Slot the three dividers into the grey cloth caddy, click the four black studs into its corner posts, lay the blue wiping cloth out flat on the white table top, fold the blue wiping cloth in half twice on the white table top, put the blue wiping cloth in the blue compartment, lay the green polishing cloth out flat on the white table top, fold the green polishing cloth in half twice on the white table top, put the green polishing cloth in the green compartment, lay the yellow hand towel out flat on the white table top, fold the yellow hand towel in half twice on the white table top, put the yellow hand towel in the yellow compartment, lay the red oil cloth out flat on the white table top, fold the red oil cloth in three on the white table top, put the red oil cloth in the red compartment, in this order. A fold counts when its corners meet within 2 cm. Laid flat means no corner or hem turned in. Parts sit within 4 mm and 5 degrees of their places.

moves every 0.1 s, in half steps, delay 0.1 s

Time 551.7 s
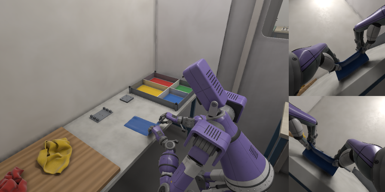C532 R524724517425562524441421519000t516537626i522549625m503548626r487547622e647732521 L508725494456559568533581451000t516464626i522450625m504451625r487453621e526726374

R468464522493498477500 L467466520481500488500
R468464523493498477500 L468464522481500488500
R469466525493498477500 L470462521479500488500
R469468525493498479500 L471466519479502488500
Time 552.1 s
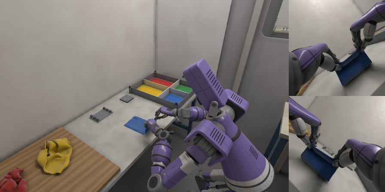C532 R518717521436575520429433522000t516537626i522549625m503548626r487547622e632725534 L502718498462572559540570440000t516464626i522450625m504451625r487453621e514719382

R469466525495498479500 L469468519479502488500
R469466525495496479500 L466470520479500488500e457448538
R467466526494496481500 L466468520479500486500
R465466526494498481500 L468470522479502486500
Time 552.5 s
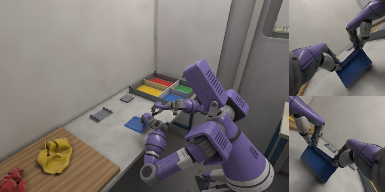C532 R511711526449585515418447522000t516537626i522550625m503548626r487547622e620716542 L496711502470583547545556430000t516463626i522450626m504452625r487453621e505709391

R467472526496498480500 L467474520481502488500i498512495
R467478526496496480500 L466480520481500488500
R465492526493496479500 L464492522479500488500
R463504529495498479500e456464506 L462504525479502488500
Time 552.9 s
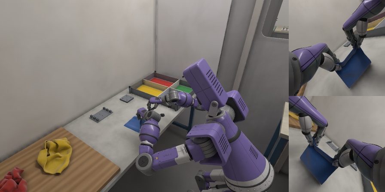C532 R504706530461592510411460521000t516537626i522550625m503548626r487547622e608707545 L490707507479591535548541422000t516464626i523450625m504452625r487453621e499700400

R463518529496498480500 L462516523481502490500
R466528530496496480500 L462526521483502489500
R467532528496496482500 L462532521483502489500
R467532528498498482500 L464534520484502491500
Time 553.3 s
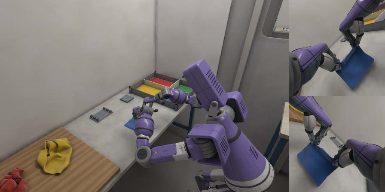C532 R497710535475597505405475519000t516537626i522550625m503548625r487547622e599701545 L483711512488597522549526417000t516464626i523450625m504452625r487453621e497695408

R467532528498500482500 L465534518484502493500
R469530525498500482500 L469534517482500492500
R471530525498500482500 L469534517482500492500
R471530525498500482500 L469532517484500493500
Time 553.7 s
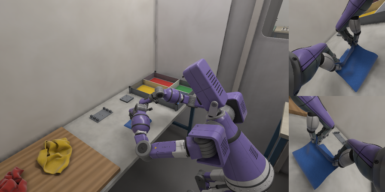C532 R490717539489599502402489517000t516537626i522550626m503547625r487547622e591697542 L477718516495599510549512414000t516464626i523450625m504452625r487453621e497693416

R469532527498500484500 L467532518484500493500
R469534527498500484500 L467534518484500493500
R477530524499500486500 L474528514487500495500
R484520518500500490500 L481520508489500496500
